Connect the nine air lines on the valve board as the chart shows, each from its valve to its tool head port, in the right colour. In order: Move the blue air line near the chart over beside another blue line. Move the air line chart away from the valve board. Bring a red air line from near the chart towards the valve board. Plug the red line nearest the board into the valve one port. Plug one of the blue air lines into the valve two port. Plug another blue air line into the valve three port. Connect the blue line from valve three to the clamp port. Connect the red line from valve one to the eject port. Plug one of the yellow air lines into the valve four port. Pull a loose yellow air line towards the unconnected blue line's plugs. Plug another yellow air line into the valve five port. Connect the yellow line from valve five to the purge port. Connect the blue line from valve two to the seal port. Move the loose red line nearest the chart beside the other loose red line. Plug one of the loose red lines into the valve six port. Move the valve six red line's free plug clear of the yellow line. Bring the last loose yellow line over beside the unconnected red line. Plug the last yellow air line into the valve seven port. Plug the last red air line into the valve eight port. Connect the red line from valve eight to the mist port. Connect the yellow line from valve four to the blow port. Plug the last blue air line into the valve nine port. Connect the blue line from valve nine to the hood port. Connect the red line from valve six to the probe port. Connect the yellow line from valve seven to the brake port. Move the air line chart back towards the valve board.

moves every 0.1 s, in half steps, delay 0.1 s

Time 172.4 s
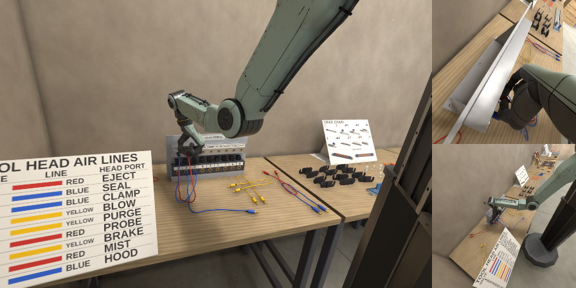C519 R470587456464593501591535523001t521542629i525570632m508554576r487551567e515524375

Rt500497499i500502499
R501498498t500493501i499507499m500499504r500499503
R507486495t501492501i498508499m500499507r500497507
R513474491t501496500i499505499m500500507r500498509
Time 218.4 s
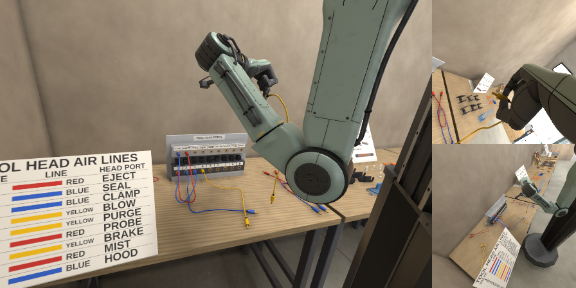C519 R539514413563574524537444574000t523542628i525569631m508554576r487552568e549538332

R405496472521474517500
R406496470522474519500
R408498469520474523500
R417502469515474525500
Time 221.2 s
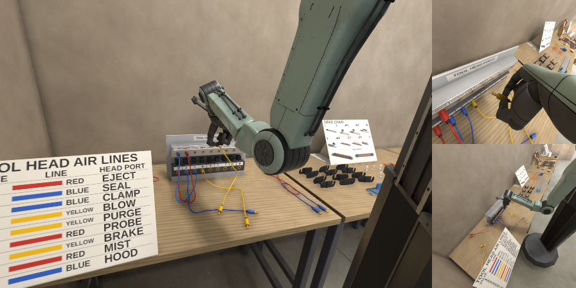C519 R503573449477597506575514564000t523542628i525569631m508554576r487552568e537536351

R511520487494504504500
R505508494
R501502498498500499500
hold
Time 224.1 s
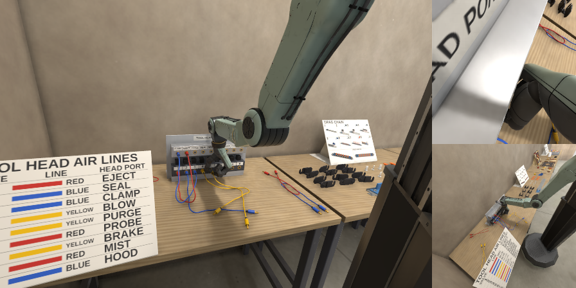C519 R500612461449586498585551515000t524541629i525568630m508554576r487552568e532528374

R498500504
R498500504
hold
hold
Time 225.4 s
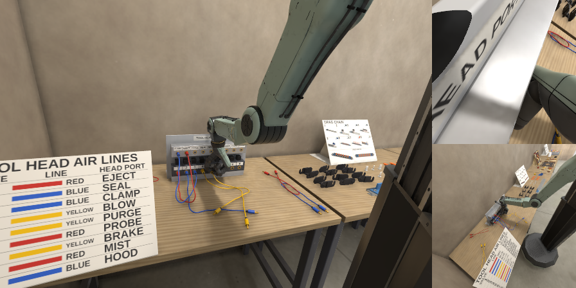C519 R499612463449586497584550520000t523543628i524568630m508554576r486552568e532528376

R492498512
R493496514
R492496516
R490496515
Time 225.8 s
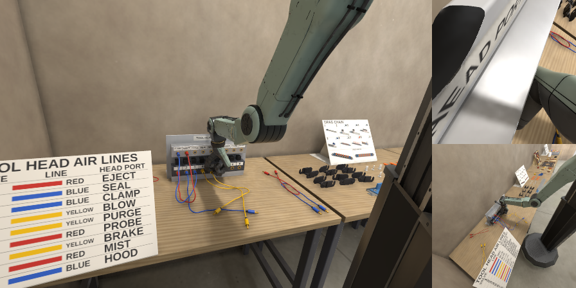C519 R499612464449586497584550520000t522544628i525568630m508554576r486552568e531527377

R490496517
R490496520
hold
hold
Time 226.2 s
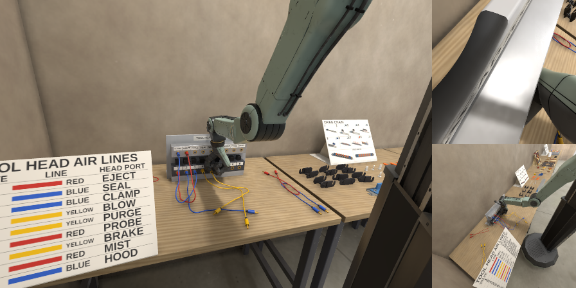C519 R498612465449586497584551520000t522544627i525569630m508554576r486552568e531526378

hold
hold
R497498505t503514494i503485492
R500498500t501505498i501495498
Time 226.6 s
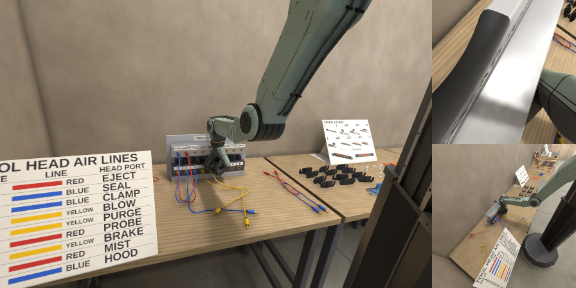C519 R498612465449586498584551520000t522544628i525569630m508554576r486552568e531526378

R500500500t499500500i501500500
R500500500t500499500i501500500
Rt500499499i500500499
Ri499500499
Rt500497499i499502499
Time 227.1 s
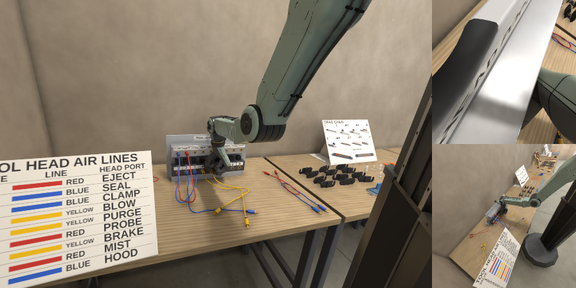C519 R498612465449586498584551520001t522542628i525570631m508554576r486552568e531527377

R501498498t500494500i499507499m500499504r500498503
R509488495t500493501i499507500m500499508r501497507
R516478490t500497501i499504500m500498509r501497508
R522470486t500500501m500500507r501499507
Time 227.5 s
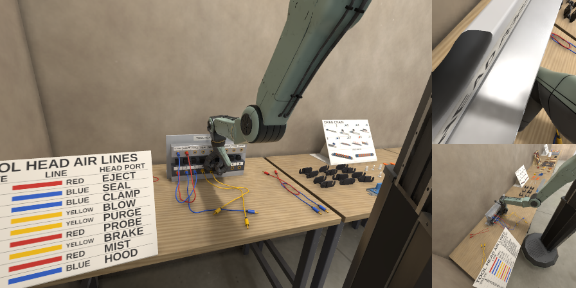C519 R499611464449586498584550520009t522536628i524576630m508553580r486550571e532527376

R523464484502500501500i500499500m500500506r500500505
R520458472504498502500
R514452456504498500500r500500502
R508446442506498501500
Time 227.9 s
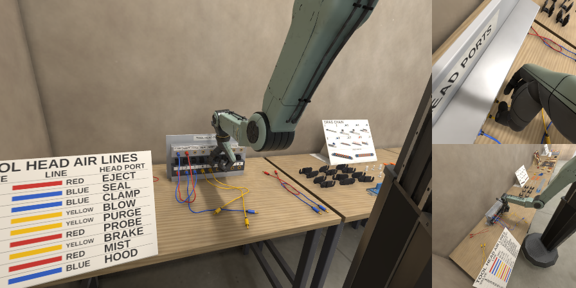C519 R504603460448586499584551521009t522536629i523577630m508552588r487549578e535531369

R505444438505498503500
R505454449504498502500
R503470466502498501500
R502486483
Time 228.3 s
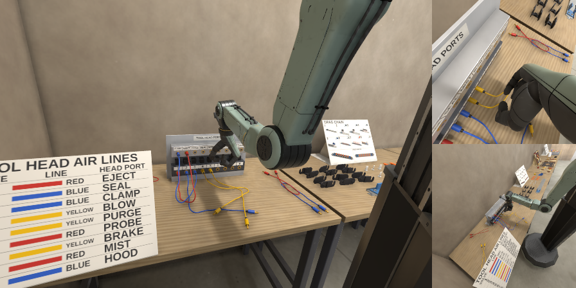C519 R506591448448585503583550525009t522536629i523576630m508552589r487549579e539536355

hold
hold
hold
R501502494504490502500
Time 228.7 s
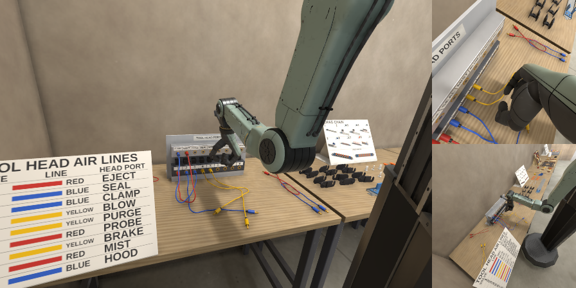C519 R506589446448585502583550525009t522536629i523576630m508552589r487549579e540536352

R502506487508478502500
R506512478513466502500
R507514472515456501500
R507516466517448502500
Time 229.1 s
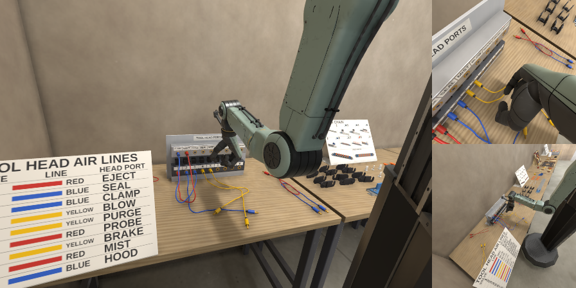C519 R506591443447585498577549541009t522536629i523576630m508552589r487549579e542537347

R508516464521446501500
R507518461521446501500
R505516462521446501500
R505516462522446500500
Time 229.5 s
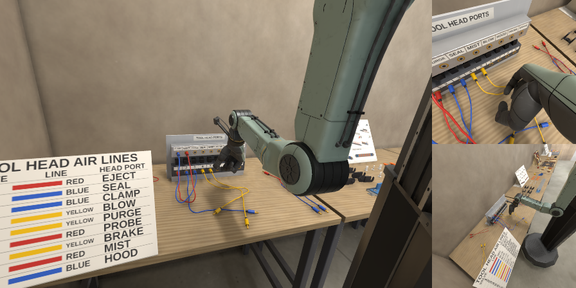C519 R508594435449586489553541575009t522536629i523576630m508552589r487549579e547538333

R506518461523446498500
R503518461523448498500
R503516461521452497500
R504516464521452497500
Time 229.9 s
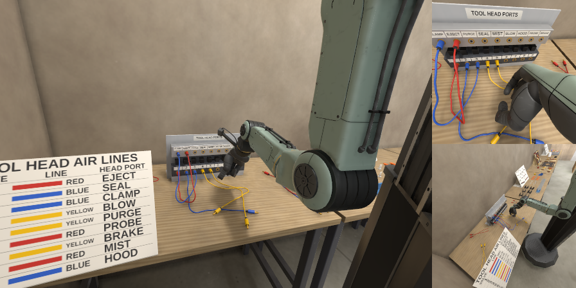C519 R509598426456589484517525595009t522536629i523576630m508552589r487549579e549537321

R501518465523454498500
R501518465521456497500
R501520465521456497500
R501522470522456495500
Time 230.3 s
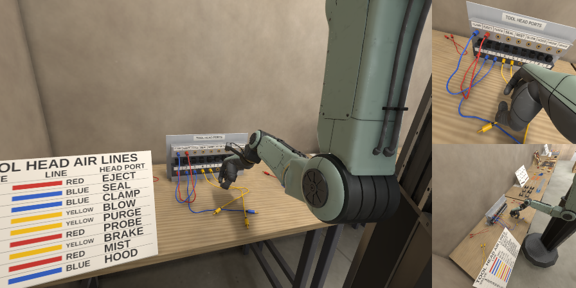C519 R510602418465592485482509598009t522536629i523576630m508552589r487549579e549536313

R500524471522456495500
R500526473524456496500
R500528478524456496500
R500530482524458496500
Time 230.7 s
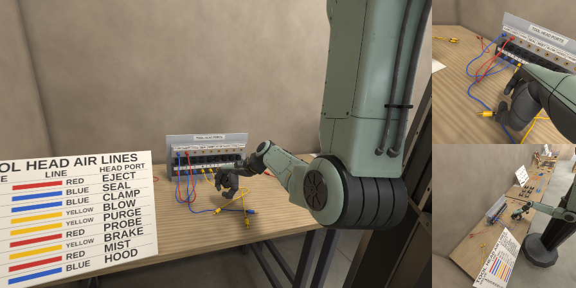C519 R510607412472596492450493587009t522536629i523576630m508552589r487549579e548535310

R501526489520464496500
R500518496515474496500
R501510498510486498500
hold
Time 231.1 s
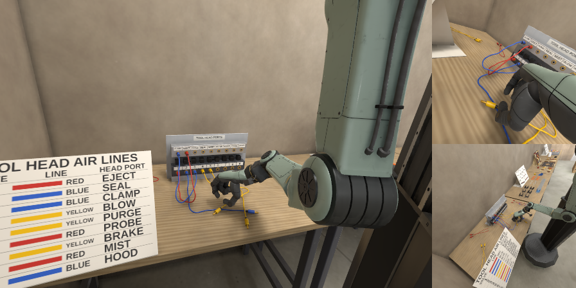C519 R510613410476597500429483568009t522536629i523576630m508552589r487549579e546536312

hold
hold
hold
R491514491498494499500
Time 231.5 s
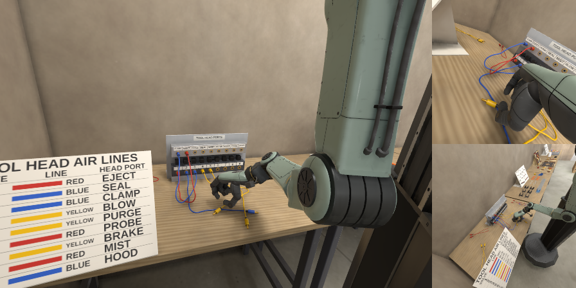C519 R510613410476597501428482567009t522536629i523576630m508552589r487549579e546536312

R485528484498488499500
R489534486498490499500
R495534493498494499500
R500528496497494496500
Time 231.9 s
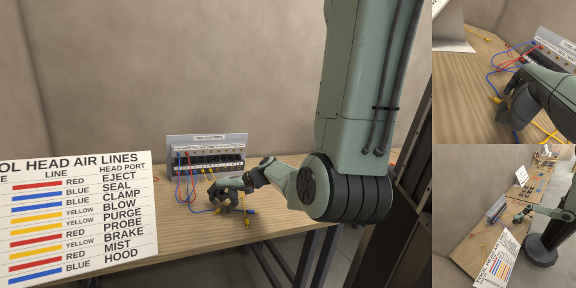C519 R508619407477597498423483562009t522536629i523576630m508552589r487549579e547536314

R504516495496492494500
R506508496495490493500
R507504495494490490500
R508502493492490489500
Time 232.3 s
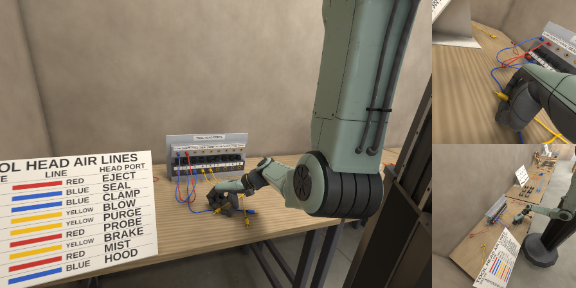C519 R509623406482598493419489557008t522537628i523576630m508552589r487549579e547537317

R507502495492490489500
R507504495492490489500
R507504495494492490500
R507504495496494494500
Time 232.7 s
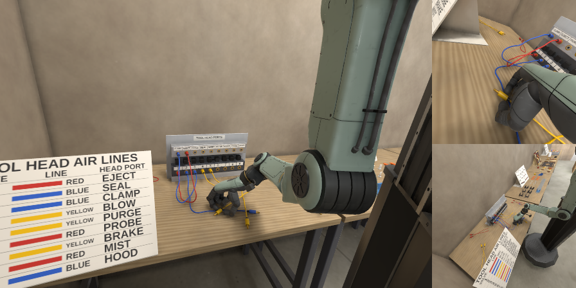C519 R511623405490599487414498551009t522537629i523577630m508552589r487549579e547537320

Ri500498501
hold
hold
Rt500502500i500500501
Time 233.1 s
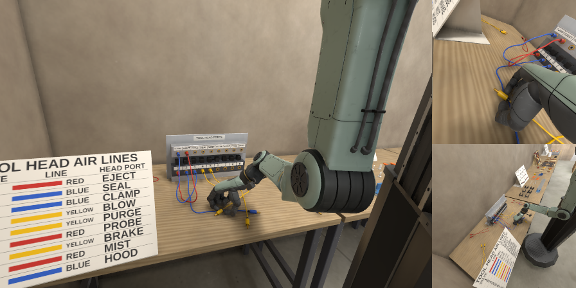C519 R511622404492599486413500550009t522537629i523577630m508552589r487549579e547537321

Rt500504500i500501500
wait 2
Ri500501501
hold
Rt500497499i500499500
Rt500500499i500496500m500500498r500500498
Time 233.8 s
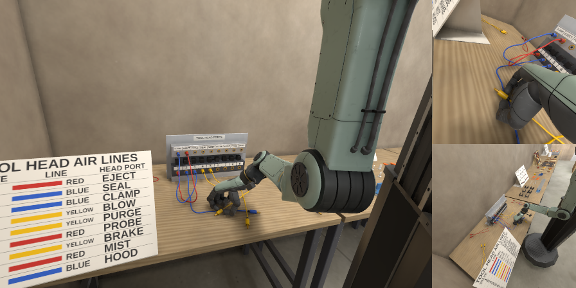C519 R512623404492599486413500550006t522541629i524578630m508552589r487549579e547537321

Rt500501500i500498501m500500501r500500501
Ri500501501
Rt500502501
hold
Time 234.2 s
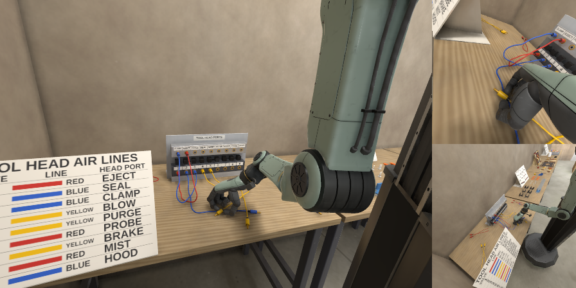C519 R512623404492599486413500550005t522541628i524577629m508552590r487549580e547537321

Rt500502500
R498504499t500502500
Rt500502500
Rt500502500
Rt500502500
Rt500502500
Rt500502500
Rt500502500
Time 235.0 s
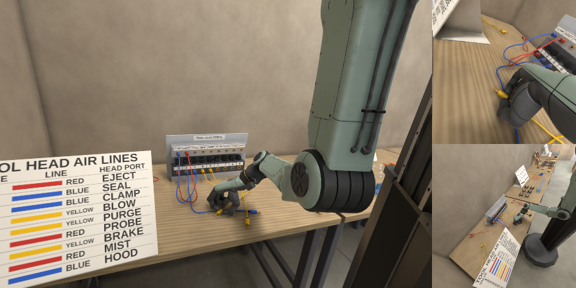C519 R512623404492599486413500550001t523545629i524578629m508552590r487549580e547537321

Rt500502500
Rt500503500
Rt500498499i500501501
Rt500500498i500498500m500500498r500500498
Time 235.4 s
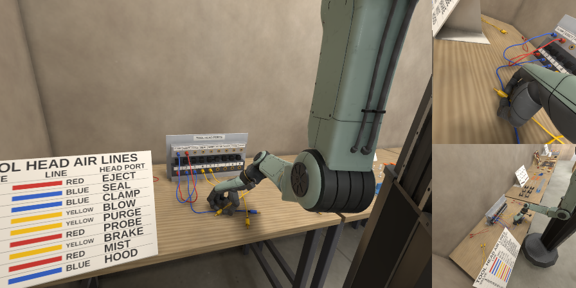C519 R512623404492599486413500550000t523547629i524578629m508552590r487549580e547537321

Rt500503497i500496499m500499496r500500496
Rt500505498i500495499
R501500498m500500496r500500496
R501494498m500500496r500500497
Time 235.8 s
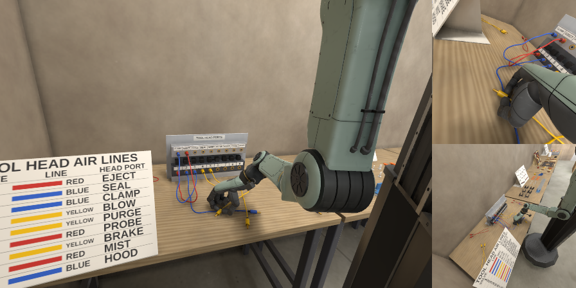C519 R511623404492599486413500550000t522548627i524576629m508551586r487549576e547537321

R501486498m500500496r500500497
R499478497m500500496r500500497
R498474499m500500496r500501497
R499470502m500500496r500501497
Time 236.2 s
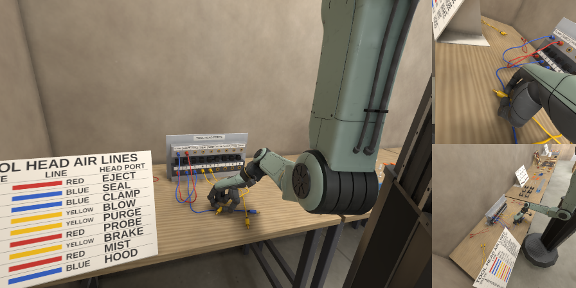C519 R512619404492599486413500550000t522548628i524575629m508552581r487549573e547537320

R499470502i501496499r500501497
R500474500m500501498r500501497
R500484500t501504498m500501498
R500494500m500502498r499501498
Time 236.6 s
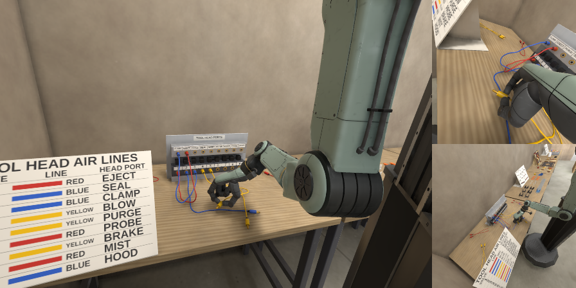C519 R512613404492599486413500550000t522548628i524575629m508552577r487550569e548537318

hold
hold
R502516501
R502530501
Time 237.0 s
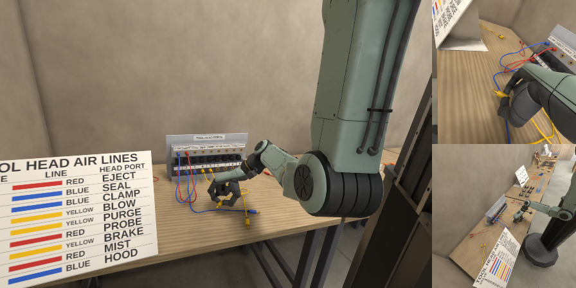C519 R512613404492599486413500550000t522548627i524575630m508554576r486551567e548537318

R500534500502502501500
R499530502
R500526500500500500500
R500520500
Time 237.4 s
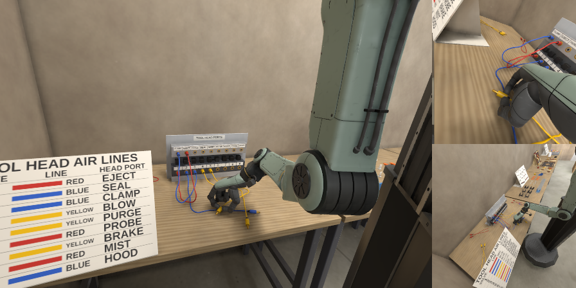C519 R512620404492599486414500550000t522548627i524575630m508554576r486551567e547537319

R500512500
hold
hold
hold
Rt500502499i500498499
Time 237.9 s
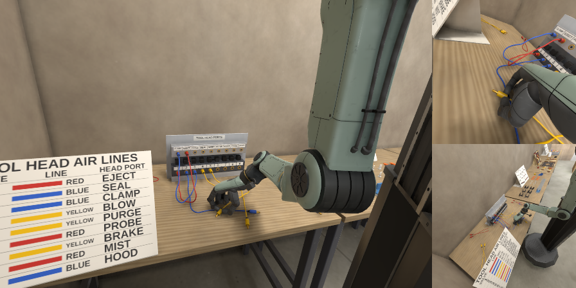C519 R512623404492599486414500550000t522548627i524575630m508554576r486551567e547537321

Rt501500500i500499500
Rt500499500i500501500
Rt500499500
Rt500499500i500501500
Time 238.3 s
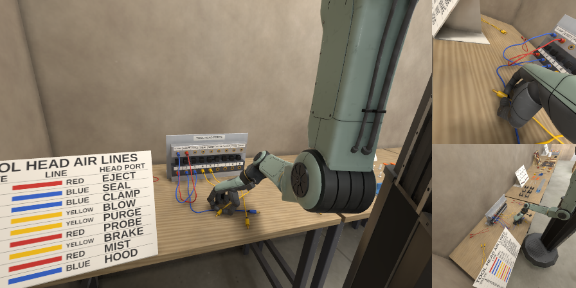C519 R512623404492599486414500550000t522547628i524576630m508554576r486551567e547537321

Rt500499500i500502500
Rt500497500i500503500
hold
Rt500493500m500499506r500498505
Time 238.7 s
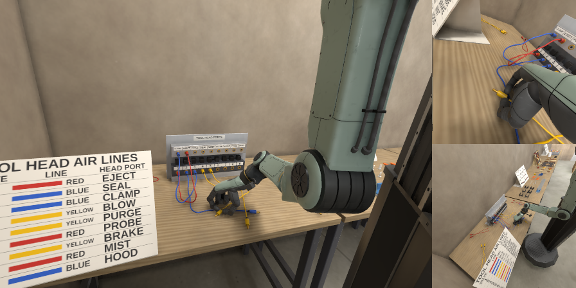C519 R512623404492599486414500550002t522545628i524578630m508554576r486551567e547537321

Rt500493501i499499501m500498509r501497508
R500496500m500499510r501497508
R500490500t500497501i500498501m500500507r500499507
R501480498i500498500m500501505r500500505
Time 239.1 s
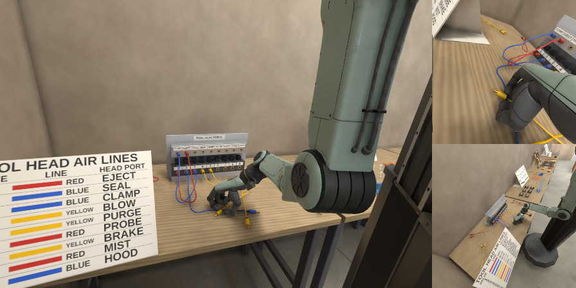C519 R512622404492599486414500550008t522538629i523578631m508552585r487548575e547537321

R501472498t500499500
R500466500
R499464502
R499472502
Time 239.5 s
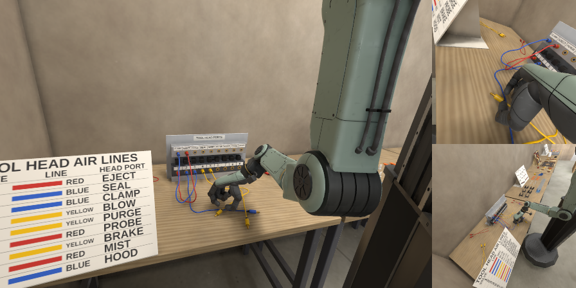C519 R512615404492599486414500550009t522537629i523577631m508553589r487548579e547537318

R500488500
hold
hold
hold
R497506501504506506500
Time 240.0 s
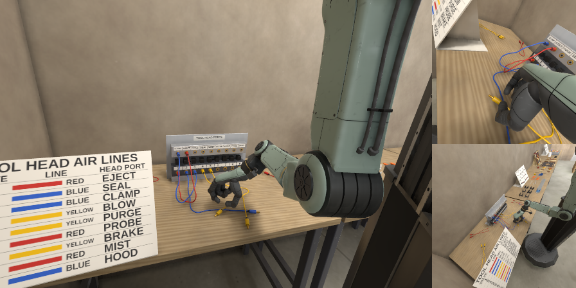C519 R512613404492599486414500550009t522537629i523577631m508553589r487548579e548537318

R494514499509510513500
R495520497510512516500
R494522499512514517500
R494526499510510511500
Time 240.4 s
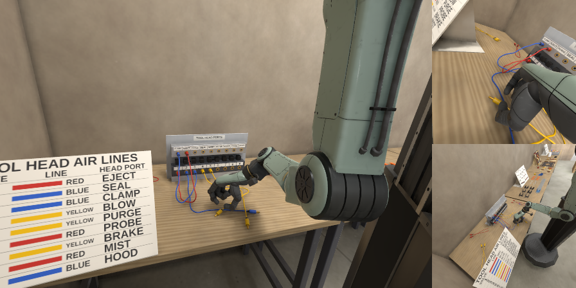C519 R510615404483598492417491555009t522537629i523577631m508553589r487548579e547536315

R498530499505506507500
R501526498500500500500
R504520497496496494500
R506510496495492491500
